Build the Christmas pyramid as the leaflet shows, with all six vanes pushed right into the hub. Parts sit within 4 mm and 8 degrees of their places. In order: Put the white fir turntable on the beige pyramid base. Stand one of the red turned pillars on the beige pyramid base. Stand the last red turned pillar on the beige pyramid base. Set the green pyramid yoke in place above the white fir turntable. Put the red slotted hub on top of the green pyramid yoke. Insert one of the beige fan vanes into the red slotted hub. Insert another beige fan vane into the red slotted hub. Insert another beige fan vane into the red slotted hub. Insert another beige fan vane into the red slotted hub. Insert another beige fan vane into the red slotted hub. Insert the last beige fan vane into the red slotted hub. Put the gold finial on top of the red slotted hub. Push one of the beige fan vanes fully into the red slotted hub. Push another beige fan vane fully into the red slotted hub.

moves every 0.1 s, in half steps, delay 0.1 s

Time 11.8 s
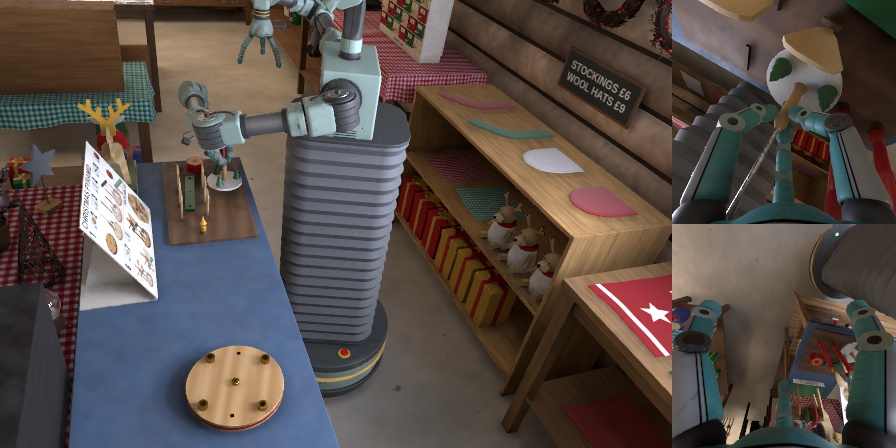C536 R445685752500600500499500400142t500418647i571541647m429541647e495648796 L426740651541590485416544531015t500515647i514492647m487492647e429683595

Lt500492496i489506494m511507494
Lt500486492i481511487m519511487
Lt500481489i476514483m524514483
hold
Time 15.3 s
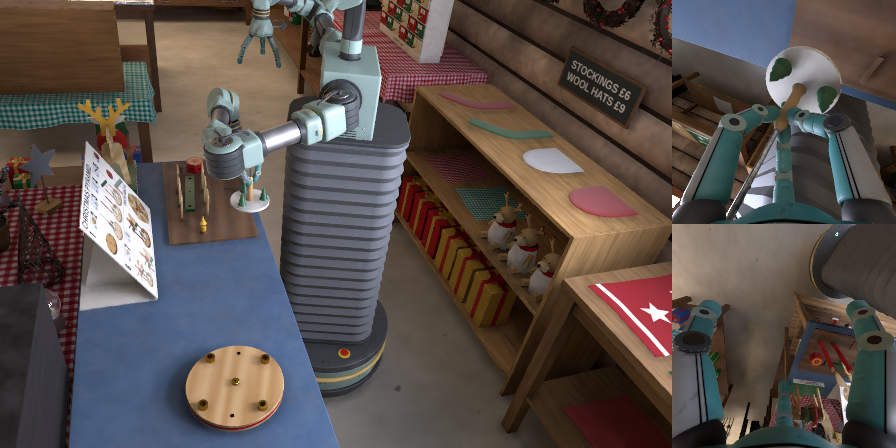C536 R445685752500600500499500400142t500418647i571541647m429541647e495648796 L455724598535591478423541548010t500512645i512493646m489493646e446674545

L561496354500514500500
L557496353500516500500
L552496352500516500500
L548494352500516500500
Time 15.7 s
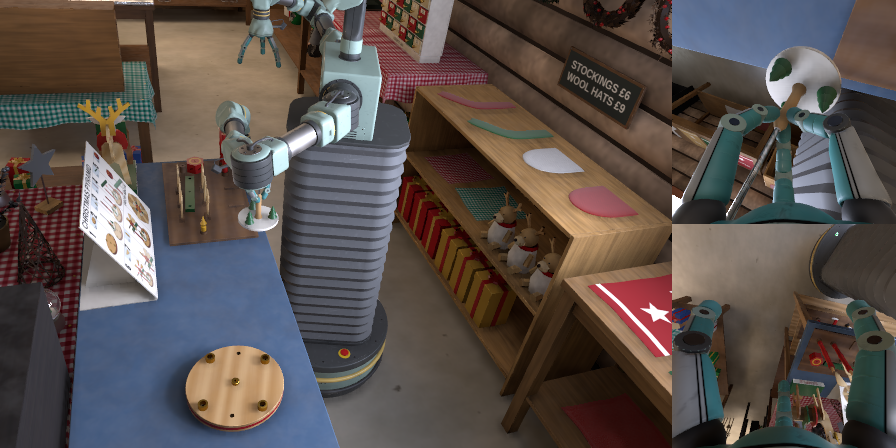C536 R445685752500600500499500400142t500418647i571541647m429541647e495648796 L464724575533591476427541555010t500512645i512493646m489493646e465668526

L544494351498516500500
L540494349498516500500
L534496348498516500500
L529496347498516500500
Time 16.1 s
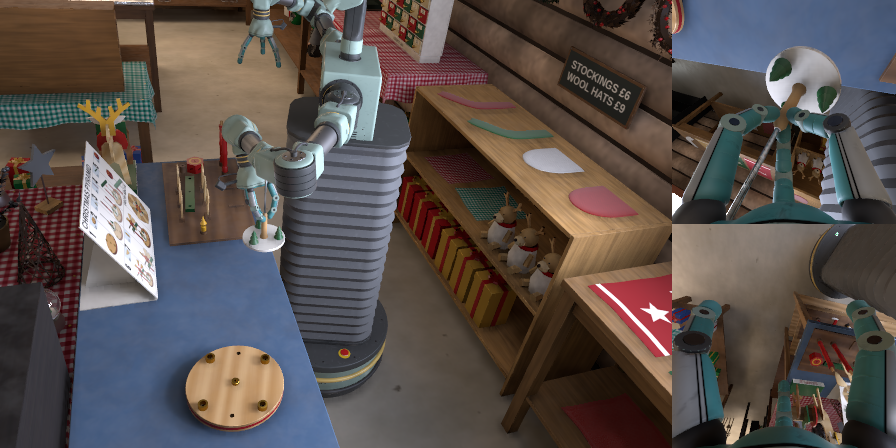C536 R445685752500600500499500400142t500418647i571541647m429541647e495648796 L470724552531591473432541561010t500512645i512493646m489493646e491663513

L523496347498516500500
L519496346498516500500
L513496345498516500500
Re498498498 L509496343498516500500e581494503
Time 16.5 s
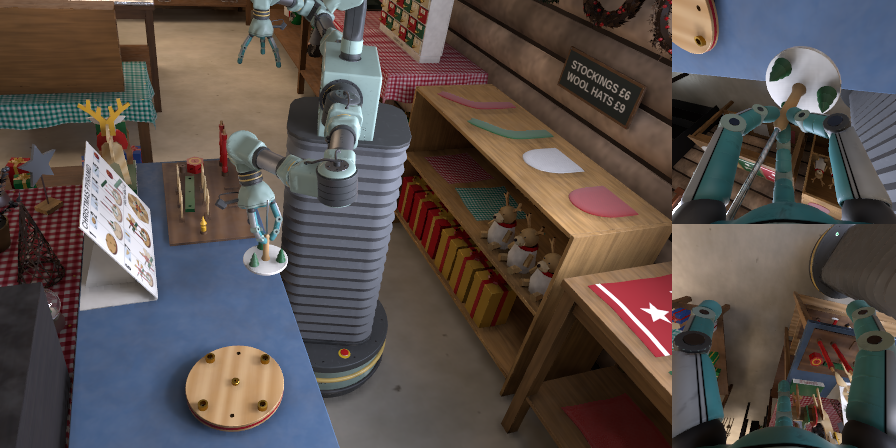C536 R445685752500600500499500400142t500418647i571541647m429541647e495648796 L473724528528591471437541566010t500512645i512493646m489493646e514664509

L505494342496516501500e561488504
L501494342496516501500e543486504
L495492343496516501500
L489494344498516500500t500485492
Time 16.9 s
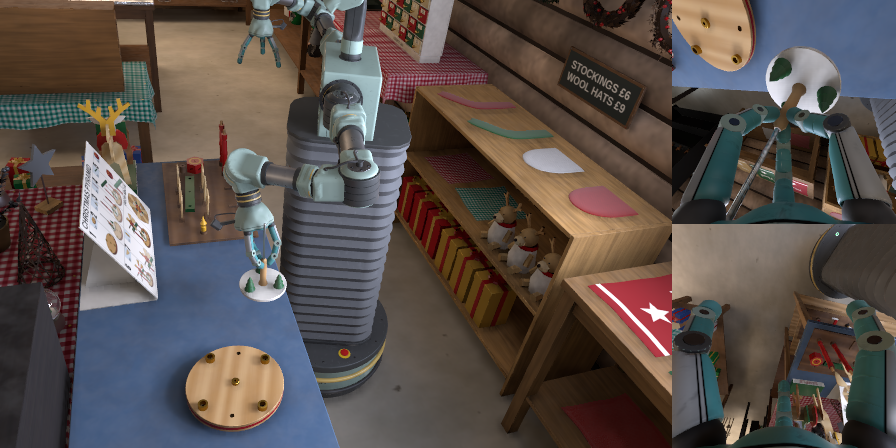C536 R445685752500600500500500400142t500418647i571541647m429541647e495648796 L474724503526591468443541571010t500512645i512493646m489493646e527663509

L485494345498516500500
L481496347496516501500
L479496349496516501500
L478498356496514501500
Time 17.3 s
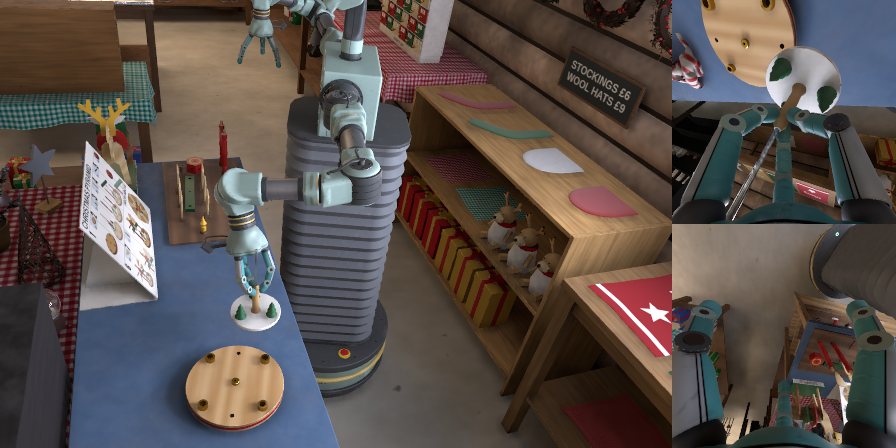C536 R445685752500600500500500400142t500418647i571541647m429541647e495648796 L471724479524591466449541575010t500512645i512493646m489493646e528662509

L479502362498514500500
L478506368496514503500
L479514378496514503500
L481522392496512503500
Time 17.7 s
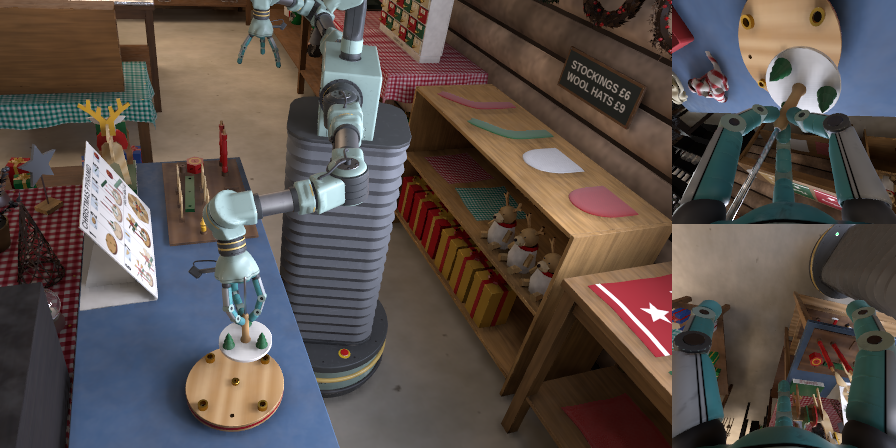C536 R445685752500600500499500400142t500418647i571541647m429541647e495648796 L468725457521591464455542579010t500512645i512493646m489493646e520662509

L485528421
L489530449498506500500
L491522477
hold
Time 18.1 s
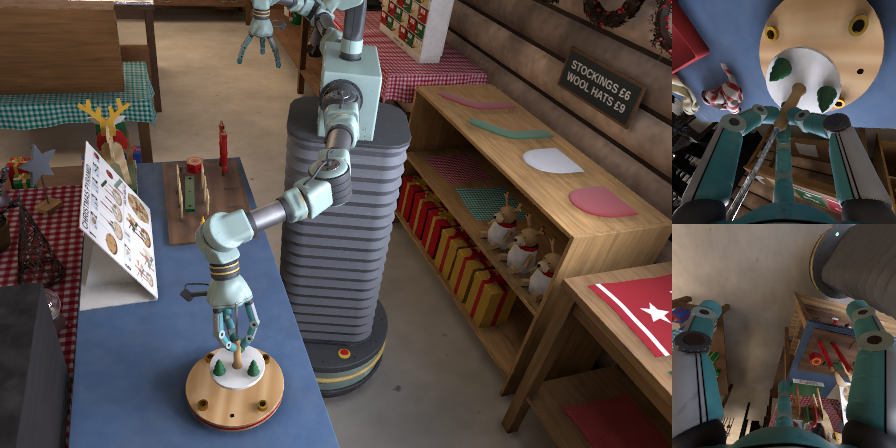C536 R445685752500600500500500400142t500418647i571541647m429541647e495648796 L466729444520591462458542580010t500512645i512493646m489493646e511664509

L498500500
hold
hold
hold
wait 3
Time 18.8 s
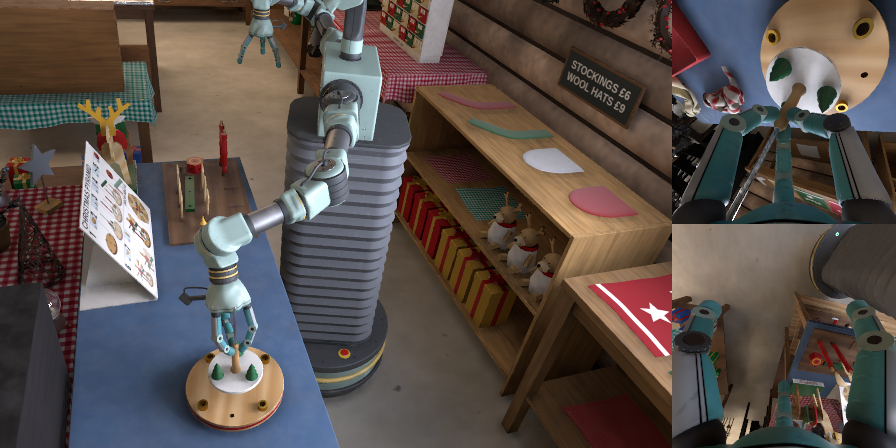C536 R445685752500600500499500400142t500418647i571541647m429541647e495648796 L466731443519590462458543580010t500512645i512493646m489493646e509664509

L501494506
Lt500486492i475512482m524513482
L501494506
hold
L501496504
hold
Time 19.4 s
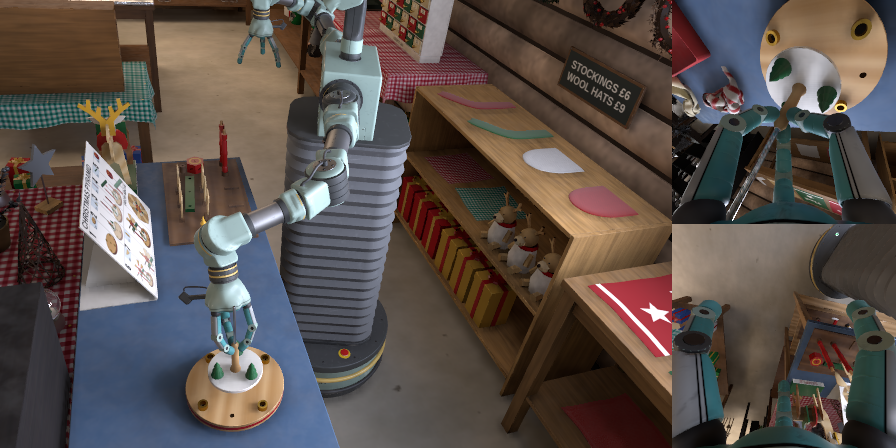C536 R445685752500600500499500400142t500418647i571541647m429541647e495648796 L465730444519590462458543580010t500512645i512492646m489493646e509664509

hold
L501500508
L500506512
L500510512
L499510510
L501506506
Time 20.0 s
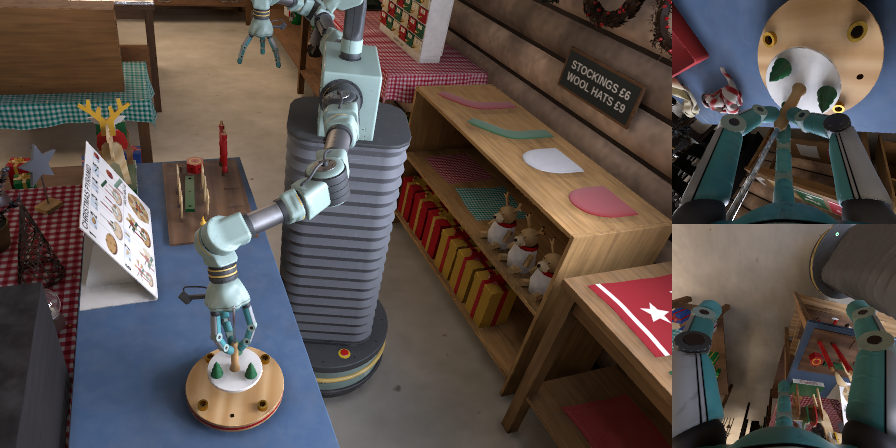C536 R445685752500600500499500400142t500418647i571541647m429541647e495648796 L465732445519590462458543580010t500512645i512492646m489493646e509664509

hold
hold
hold
hold
hold
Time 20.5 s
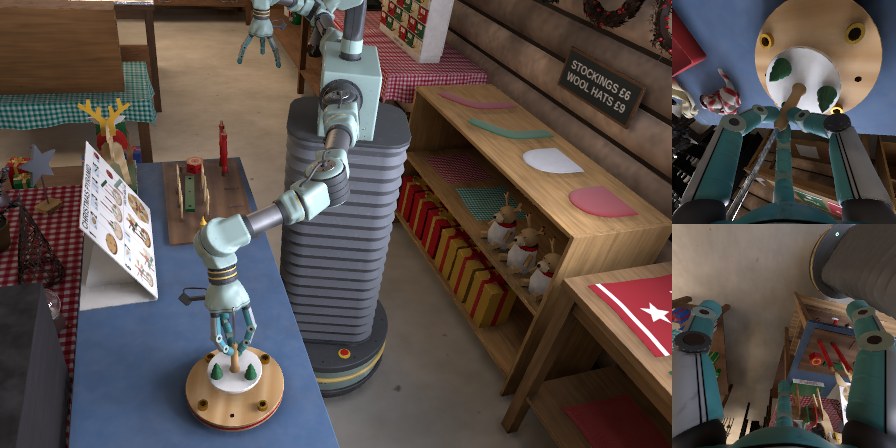C536 R445685752500600500499500400142t500418647i571541647m429541647e495648796 L465733446519590462458543580010t500512645i512492646m489493646e509664509

hold
L504500501
L504504499t500487493i475513482m525512482
L506508499
L504510501
hold
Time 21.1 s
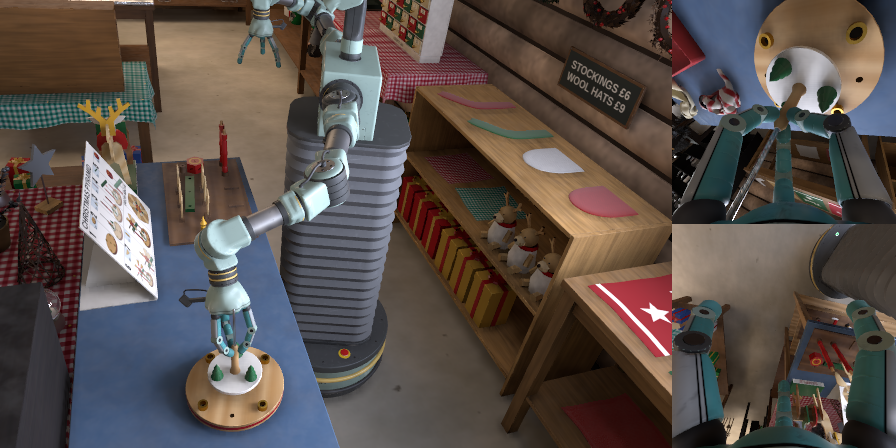C536 R445685752500600500499500400142t500418647i571541647m429541647e495648796 L465734445519590462458543580010t500512645i512493646m489493646e509664509

hold
hold
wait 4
L502502502
L502510502
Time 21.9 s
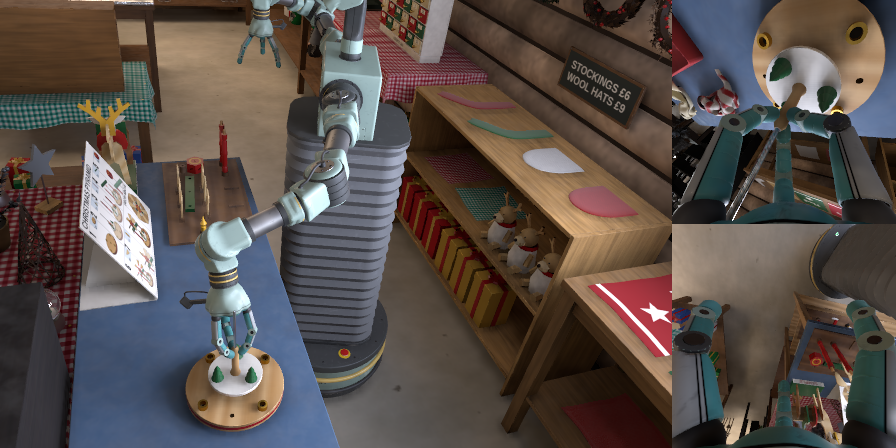C536 R445685752500600500499500400142t500418647i571541647m429541647e495648796 L465735445519590462458543580010t500512645i512493646m489493646e509665509

L502518502
L500522502
L500520502
L500516502
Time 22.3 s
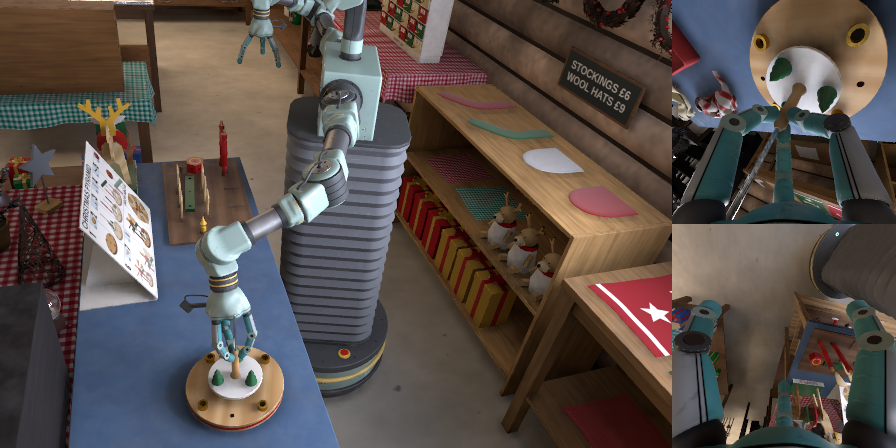C536 R445685752500600500499500400142t500418647i571541647m429541647e495648796 L465738445519590462458543580010t500512645i512493646m489493646e508665509

hold
hold
hold
hold
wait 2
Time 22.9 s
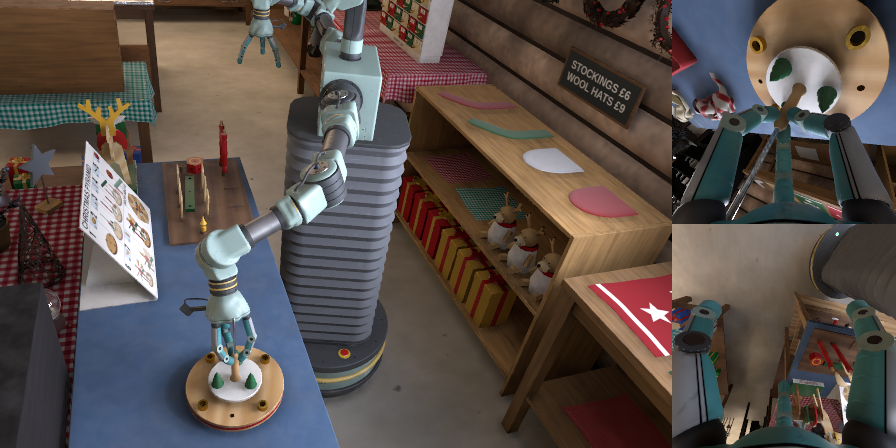C536 R445685752500600500499500400142t500418647i571541647m429541647e495648796 L465740445519590462458543580012t500513646i513492647m488492646e507666509

hold
Lt500493497i486507492m513506492
Lt500499500i499500500m501500500
Lt500502500i501499500m499499500
Lt500503500i502499500m498499500
Lt500504499i502499499m497499499
Lt500509500i507496499m493496499
Lt500512501i510495500m490495500
hold
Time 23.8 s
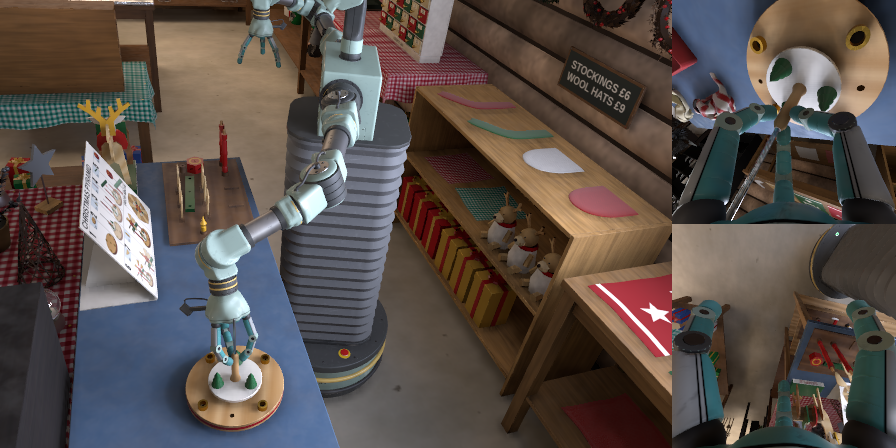C536 R445685752500600500499500400142t500418647i571541647m429541647e495648796 L465740445519590462458543580020t500518645i516490646m485490646e507666509

hold
Li502499500
L503492506t500501500
L499482508
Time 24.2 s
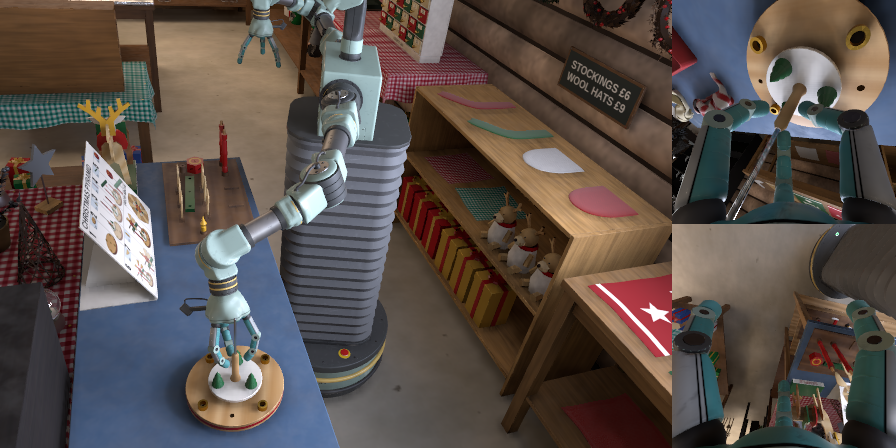C536 R445685752500600500499500400142t500418647i571541647m429541647e495648796 L465740445519590462458543580039t500527646i524486647m476486646e507666509

L496466515
L493452519
L489440526
L488428530
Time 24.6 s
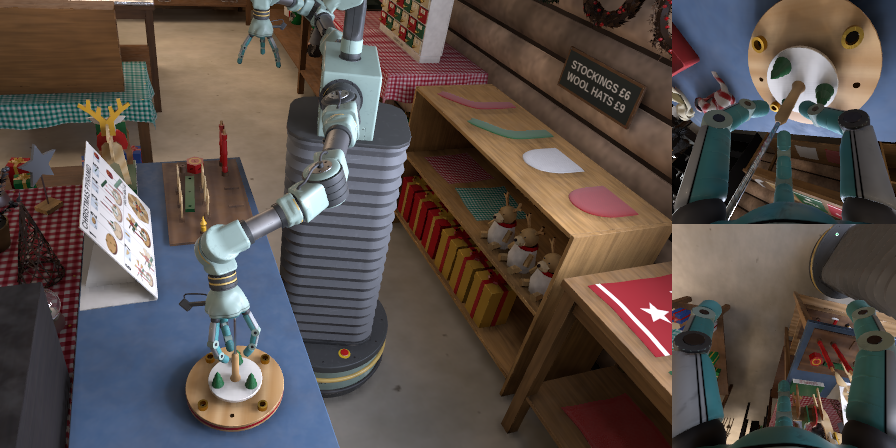C536 R445685752500600500499500400142t500418647i571541647m429541647e495648796 L464737447519590462458543580040t500528646i524486647m476486647e509665509

L488428530
L491440525
L495458519
hold
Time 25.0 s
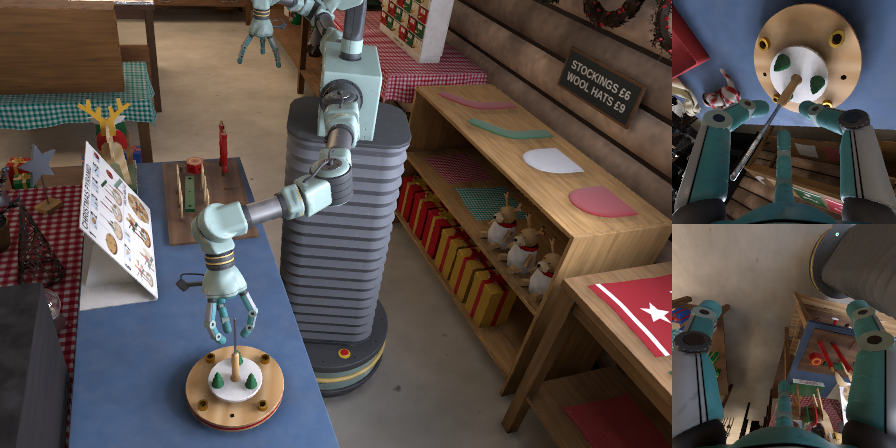C536 R445685752500600500499500400142t500418647i571541647m429541647e495648796 L462727451519590462458543580040t500528646i524486647m476486647e512663509

hold
hold
hold
hold
hold
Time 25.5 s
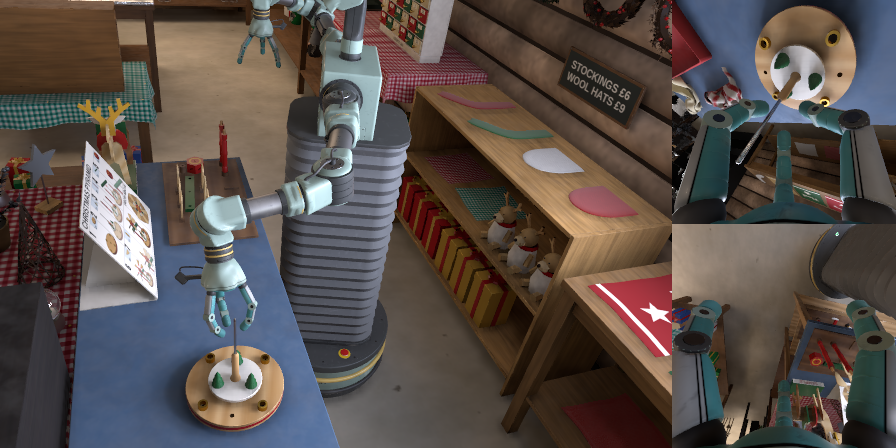C536 R445685752500600500500500400142t500418647i571541647m429541647e495648796 L462724452519590462458543580040t500528646i524486647m476486647e512663509

hold
L496486519500502500500t500498499i497502499m503502499
L491474540502508500500t500494498i492504497m508504497
L484466577506516497500t500498499i497502499m503502499
L479464612509524495500t500495499i493504498m506504498
L474468637511530492500t500502502i504498502m496498502
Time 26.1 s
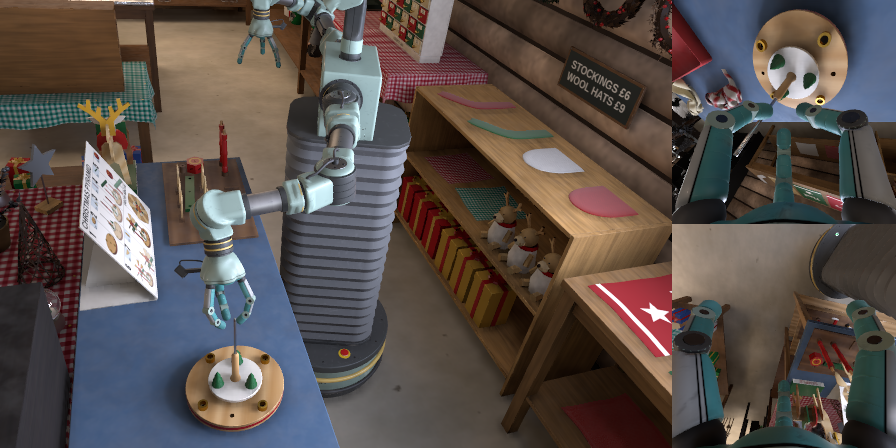C536 R445685752500600500499500400142t500418647i571541647m429541647e495648796 L461722456518591462461542582030t500524645i519489645m481489645e514662509

L474474649513534490500
L473480653513536490500i505497502
L475484655515536490500
L475488655515538490500t500501500
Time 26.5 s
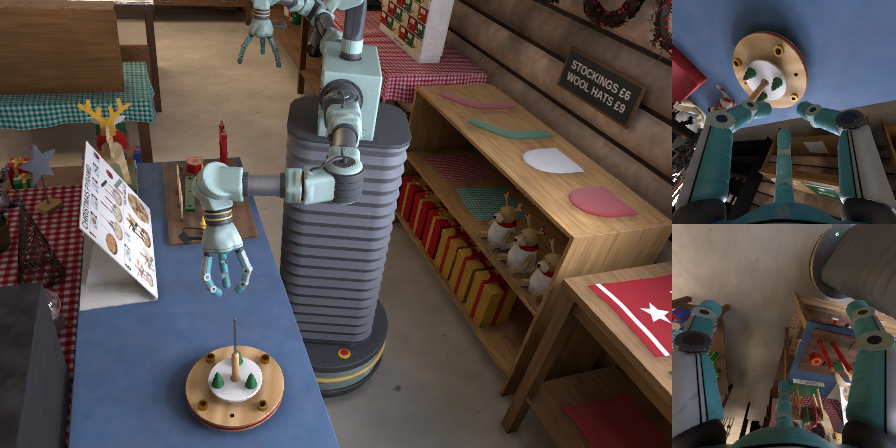C536 R445685752500600500499500400142t500418647i571541647m429541647e495648796 L456718478516592464478539589035t500526647i522487646m478487646e517661509

L475490655515538490500
L473490655515538490500
L473490655515538492500
L475490655515536492500
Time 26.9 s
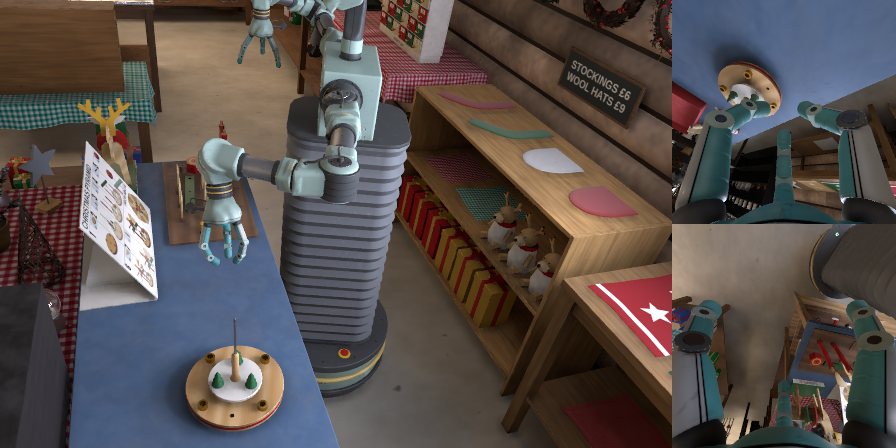C536 R445685752500600500499500400142t500418647i571541647m429541647e495648796 L452716502514594468498533594037t500526647i523487647m477487647e514661509

L475490655515538492500
L475490653513538492500e411508512
L475490653513538492500e401506518
L475490653513538492500e392502523
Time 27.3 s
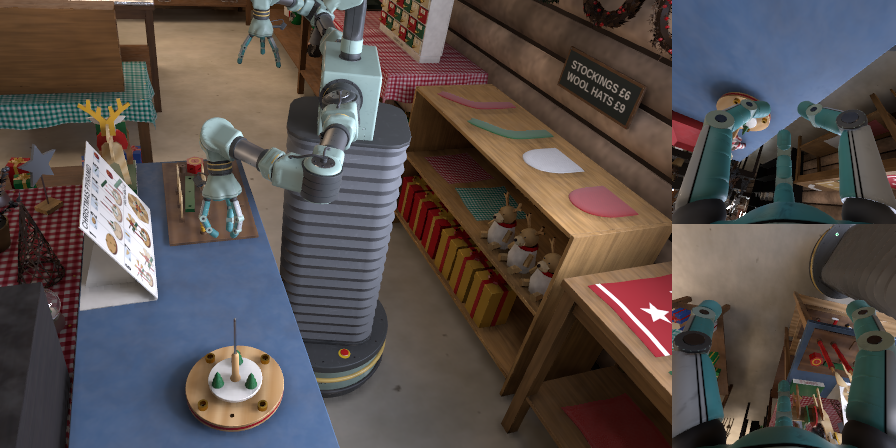C536 R445685752500600500499500400142t500418647i571541647m429541647e495648796 L448715526512595472519526595037t500527647i523487647m477487647e503663510

L475492653513538492500e387498530
L475492653513538494500e380492539
Re498496498 L474490651511538494500e378486549
L474488651511538494500
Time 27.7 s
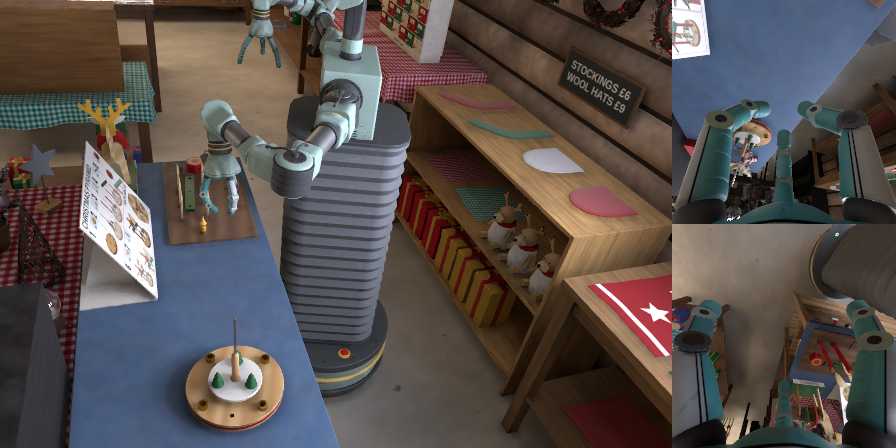C536 R445685752500600500499500400142t500418647i571541647m429541647e495648796 L444714550510596476539519590037t500527647i523487647m477487647e487663514

L476490651511538494500
L475490653514540496500
L475490653514540496500
L475490653512540496500
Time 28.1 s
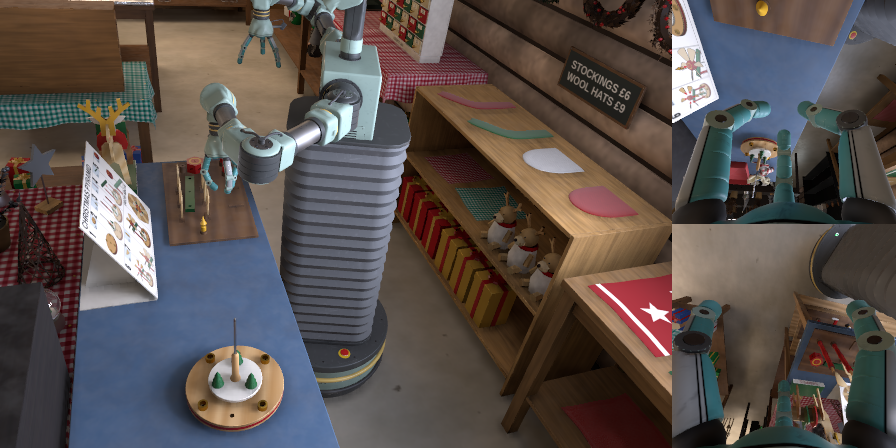C536 R445685752500600500499500400142t500418647i571541647m429541647e496647796 L439713574508597479558512581037t500527647i523487647m477487647e467661524

L474490651512538496500
L476490651512538496500e393512616
L476490651512538498500e402512622
L476492651512540498500e410510627
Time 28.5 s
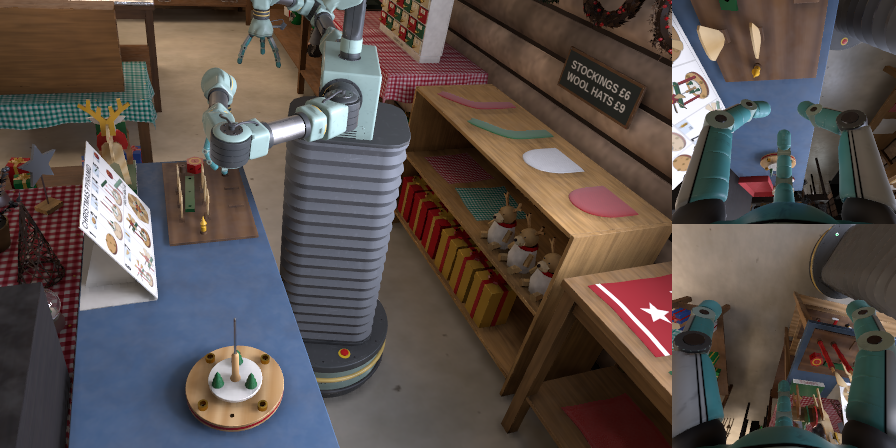C536 R445685752500600500499500400142t500418647i571541647m429541647e496647796 L435711598506598483574506567037t500527647i523487647m477487647e449662540

L474492651510540499500e419502630
L474492651510540499500e429500633
L474490651510540501500e439496631
L476490651510540501500e449496632
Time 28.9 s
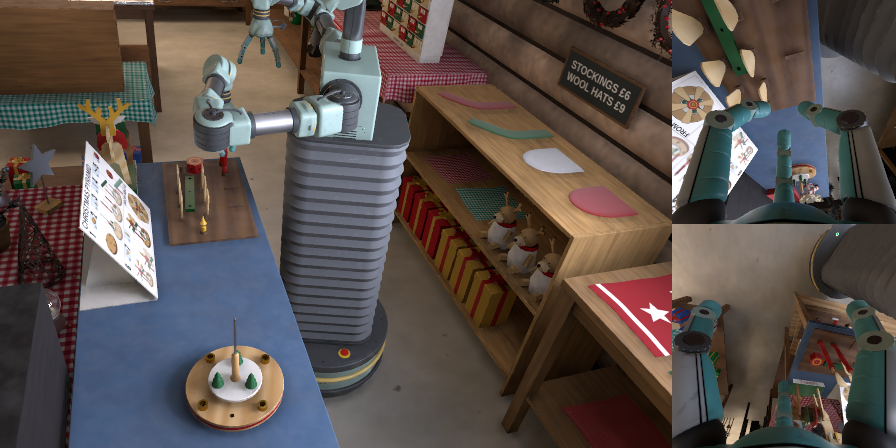C536 R445685752500600500500500400142t500418647i571541647m429541647e496647796 L431711622505599487587502550037t500527647i523487647m477487647e435663561

L476490649510540501500e458494635
L476492647510540501500e468492636
L476492647510540501500e476492633
L475492643510538503500e484492631
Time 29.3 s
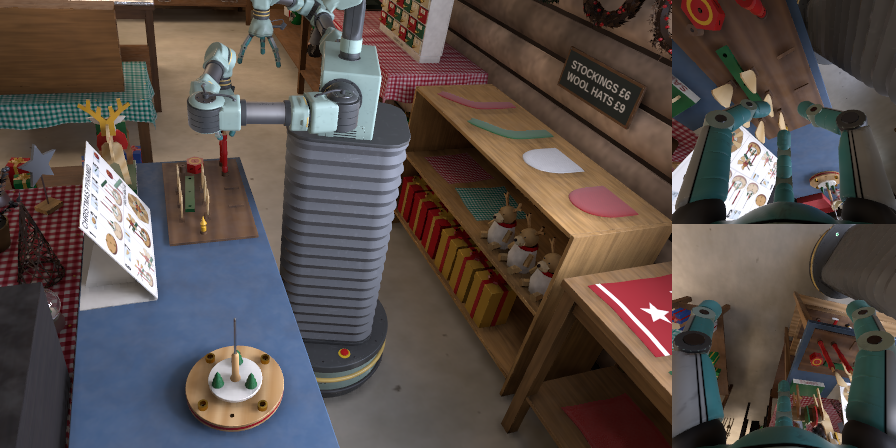C536 R445685752500600500499500400142t500418647i571541647m429541647e496647796 L427709646503600491595500530037t500527647i523487647m477487647e428662582

L477494640510538503500
L478498632508536503500
L479504626508534503500
L480512618508532503500
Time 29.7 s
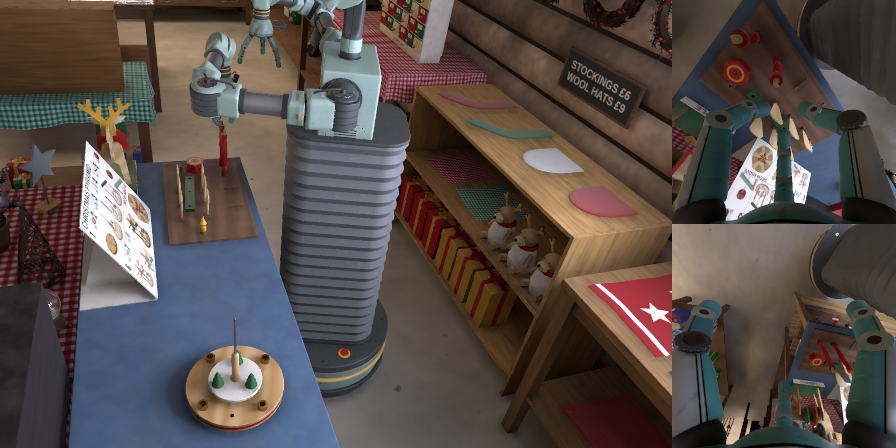C536 R445685752500600500499500400142t500418647i571541647m429541647e496647796 L423709669501600496599499510037t500527647i523487647m477487647e426660602

L482520605508528503500
L487526581506522501500e510522575
L493530551504514501500
L497522525
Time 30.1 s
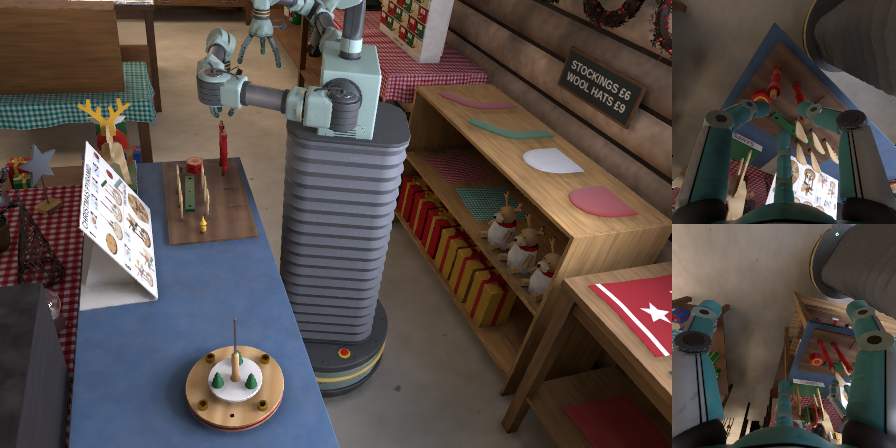C536 R445685752500600500499500400142t500418647i571541647m429541647e496647796 L420712687500600499600500494037t500527647i523487647m477487647e428660617

L501512508
hold
hold
hold
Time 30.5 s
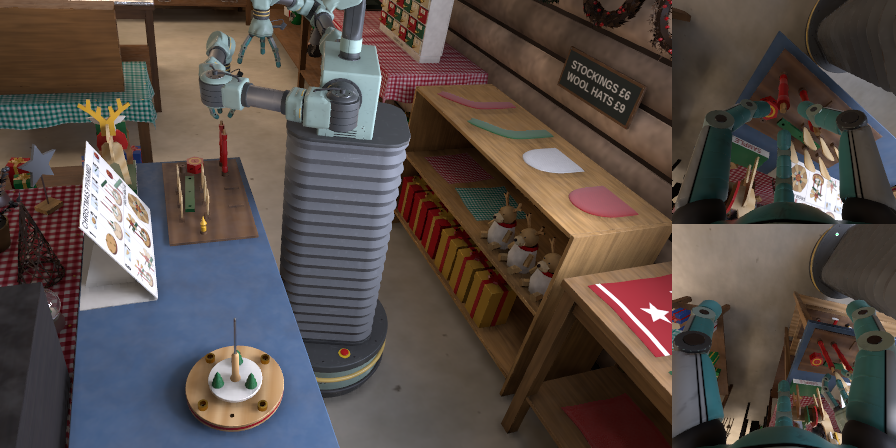C536 R445685752500600500500500400142t500418647i571541647m429541647e495647796 L419715690500600500600500491037t500527647i523487647m477487647e428663620

hold
hold
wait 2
L503498494
L505498491
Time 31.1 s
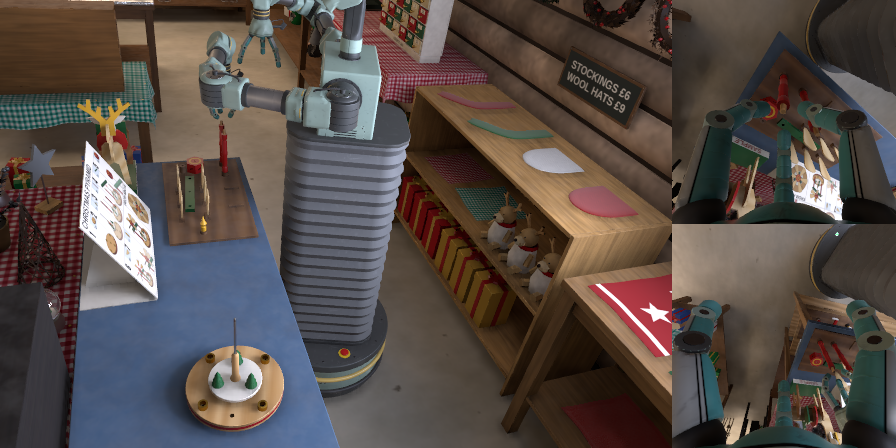C536 R445685752500600500499500400142t500418647i571541647m429541647e496647796 L419715690500600500600500491037t500527647i523487647m477487647e428663620

hold
hold
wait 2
L500512498
L498526498
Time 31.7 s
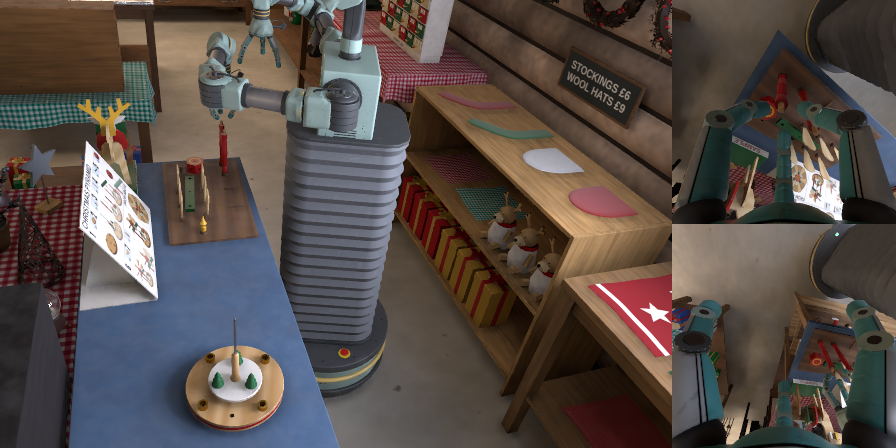C536 R445685752500600500500500400142t500418647i571541647m429541647e496647796 L419715689500600500600500491037t500527647i523487647m477487647e428663619

L495544497
L495554497500500498500
L498556498
L500552498
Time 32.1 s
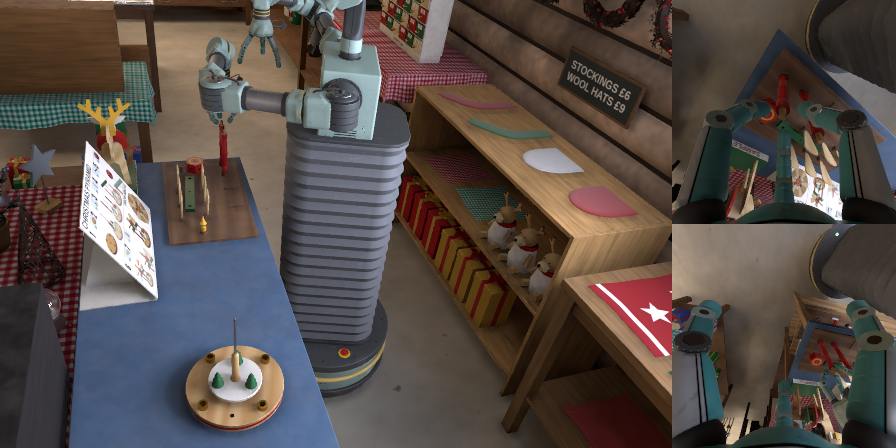C536 R445685752500600500499500400142t500418647i571541647m429541647e496647796 L419721689500600500600500491037t500527647i523487647m477487647e428667619

L502540500
L502528498
hold
hold
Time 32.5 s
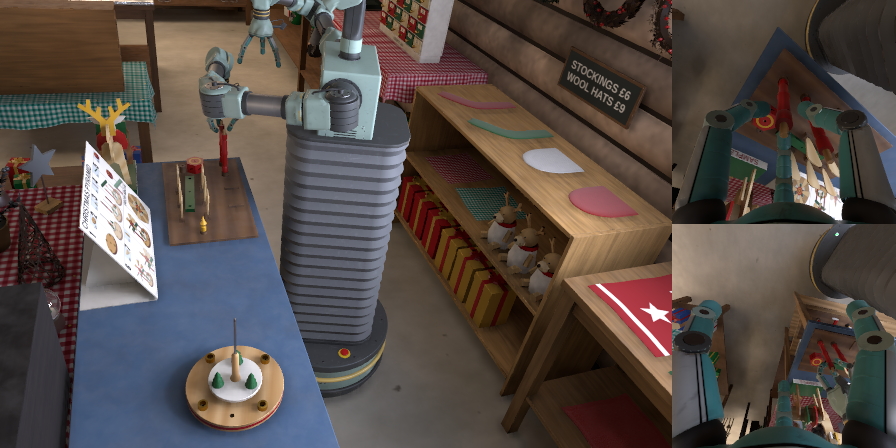C536 R445685752500600500499500400142t500418647i571541647m429541647e496647796 L418728689501600500600499491037t500527647i523487647m477487647e429671620

hold
hold
L504498497
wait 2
Lt500494500i496503500m504502500
hold
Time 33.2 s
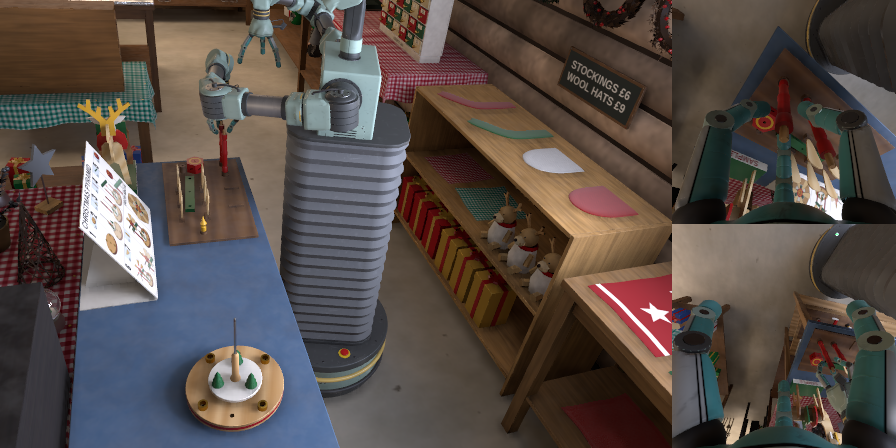C536 R445685752500600500499500400142t500418647i571541647m429541647e496647796 L418729689501600500600499491037t500527647i523487647m477487647e429672620

Lt500494500i495503500m505502500
Lt500494500i495502500m505503500
Lt500494500i495502500m504503500
Lt500494500i495503500m504503500
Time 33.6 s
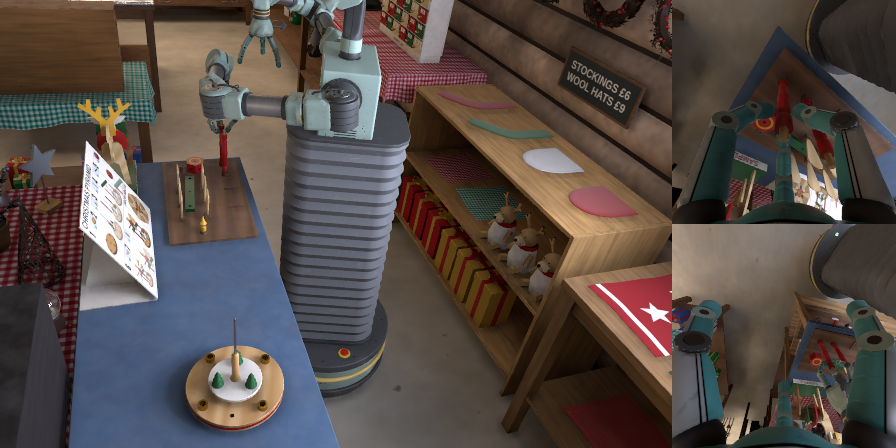C536 R445685752500600500499500400142t500418647i571541647m429541647e496647796 L418729689501600500600499491025t500519647i518490647m482489647e429672620

Lt500494500i495503500m505503500
Lt500494500i495503500m505503500
Lt500493497i492505496m508504496
Lt500482489i477513484m522513484
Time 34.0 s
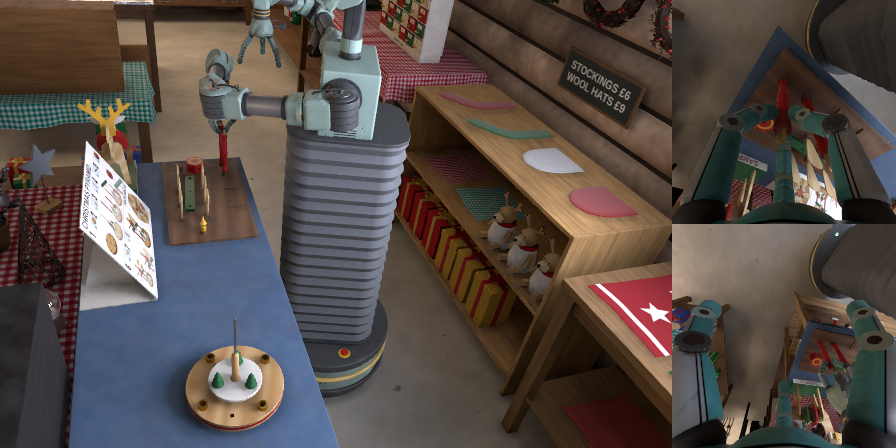C536 R445685752500600500499500400142t500418647i571541647m429541647e496647796 L418729689501600500600499491016t500514648i514491648m485492648e429672620

Lt500473480i466520470m533519471
Lt500471479i464521467m535521468
Lm535520469
hold
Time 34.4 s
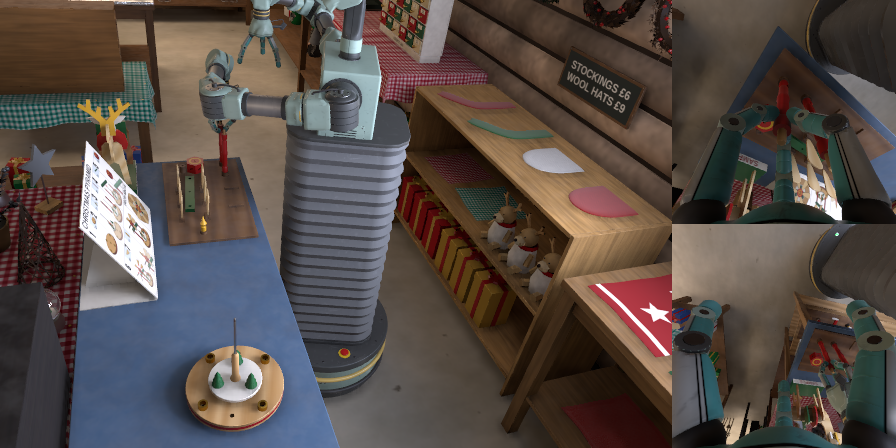C536 R445685752500600500499500400142t500418647i571541647m429541647e496647796 L418729689501600500600499491012t500512646i513493646m487492646e429672620

Lt500473481m534520470
L502486498
L502476498
L502460498e499480506
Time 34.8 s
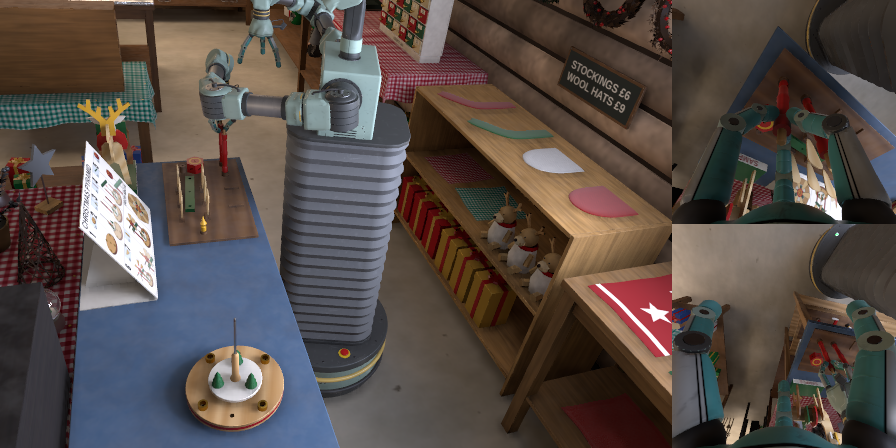C536 R445685752500600500499500400142t500418647i571541647m429541647e496647796 L418729689501600500600499491012t500512646i513493646m487492646e429672619

L504452497e499474506
L504450497e499472506
L504454497e499472508
L502468498
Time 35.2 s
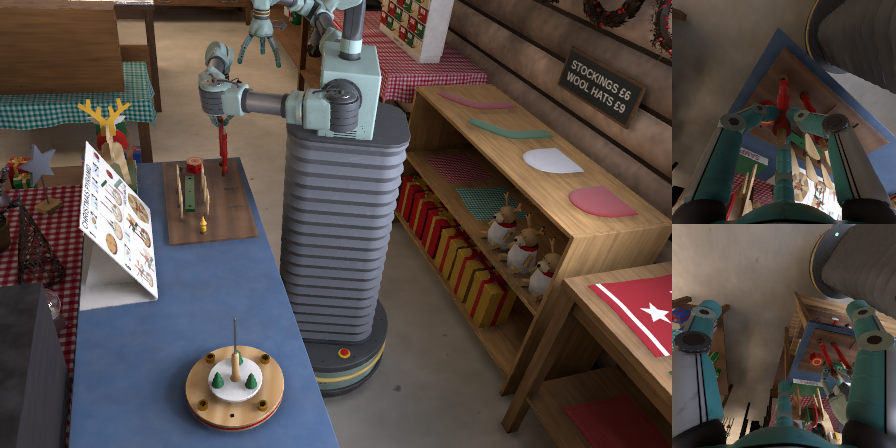C536 R445685752500600500499500400142t500418647i571541647m429541647e496647796 L418722689501600500600499491012t500511646i513493646m487492646e429668620

hold
L504490497i464519468
hold
L504496497
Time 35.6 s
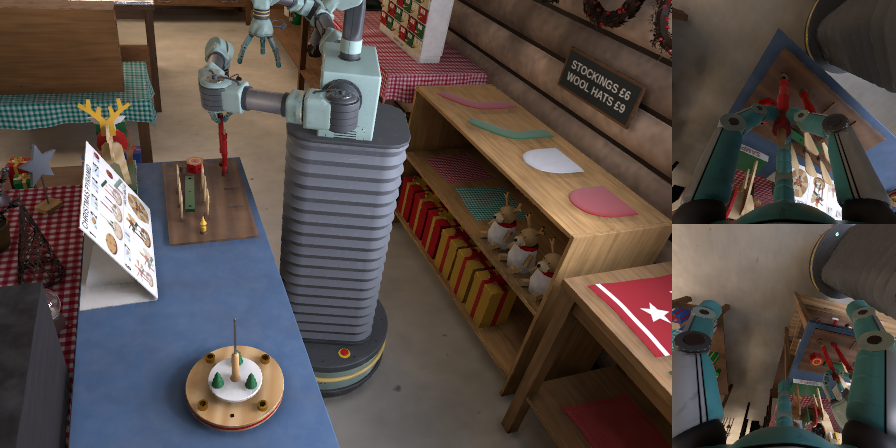C536 R445685752500600500500500400142t500418647i571541647m429541647e495647796 L418719689501600500600499491012t500511646i513493646m487492646e428666620

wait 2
L501478496
L499454492
L495418478500494502500
L488398457500488502500
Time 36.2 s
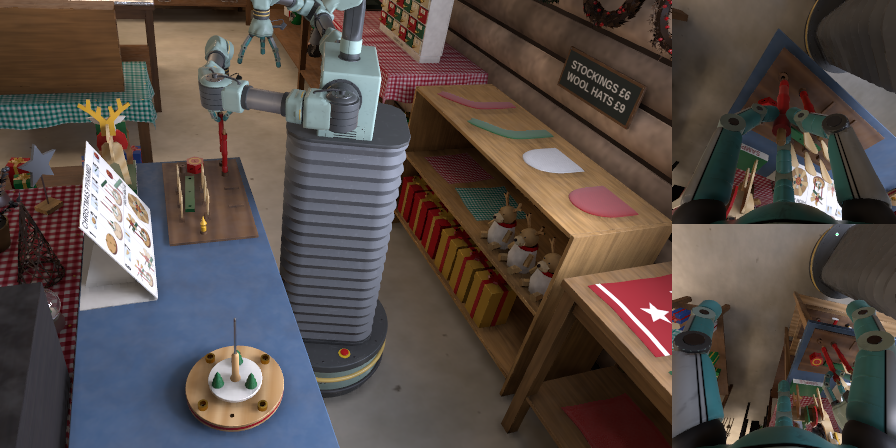C536 R445685752500600500500500400142t500418647i571541647m429541647e495647796 L418717689501600500600499491012t500511646i513493646m487492646e428664619

L480402424500478500500e493444436
L473424393500470500500
L482454369500462498500
L496478355500458500500
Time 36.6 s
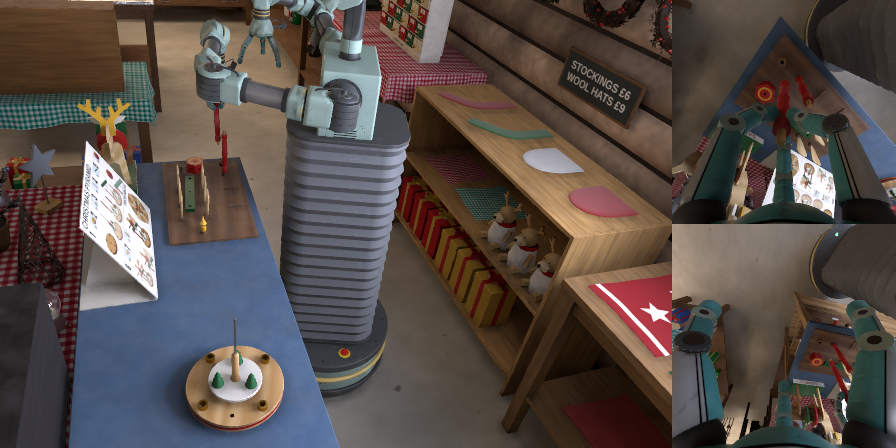C536 R445685752500600500499500400142t500418647i571541647m429541647e495647796 L415703680500600500600500500012t500511646i513493646m487492646e427655611

L514494351498458500500e504518364
L528500351498458500500
L538504353498458500500
L545504355500456500500
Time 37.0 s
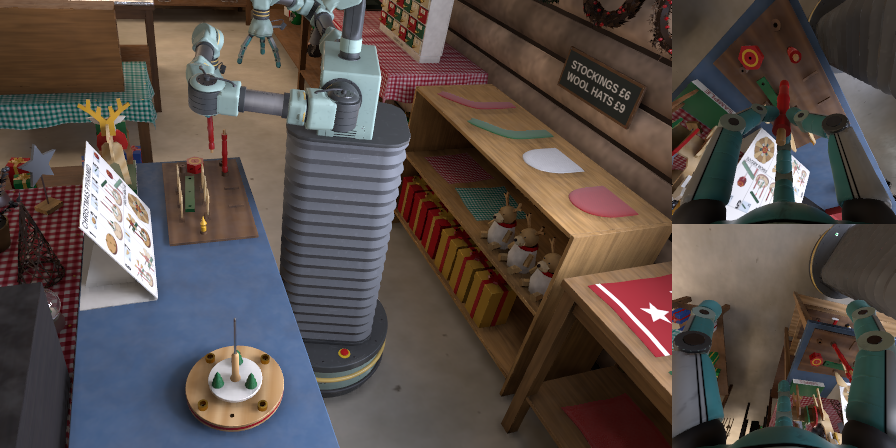C536 R445685752500600500500500400142t500418647i571541647m429541647e496647796 L415701658500600500597500522012t500511646i513493646m487492646e427656590

L549506354500456498500
L551506354500458498500e547524368
L553506355498458498500e555524369
L553506357498458498500e565524372
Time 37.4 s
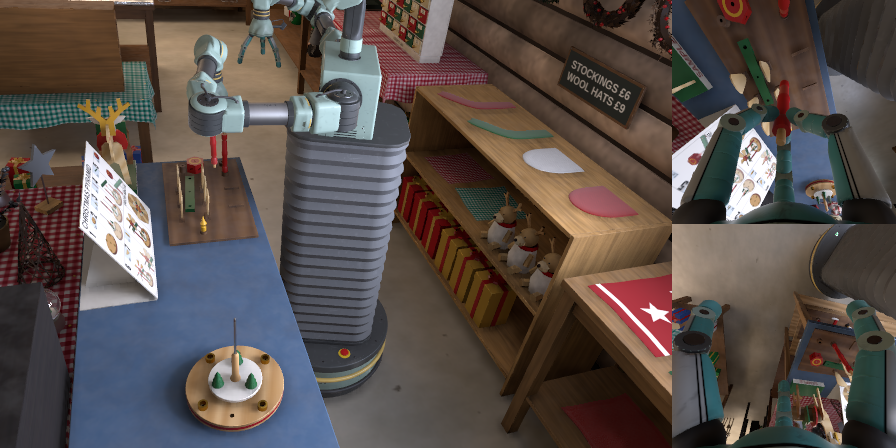C536 R445685752500600500499500400142t500418647i571541647m429541647e496647796 L421702635500600500590500544012t500511646i513493646m487492646e432659568

L555506357498458500500e575522373
L555506357498458500500t500474482i463518467m535520469
L557508359498460500500
L557508359498460500500
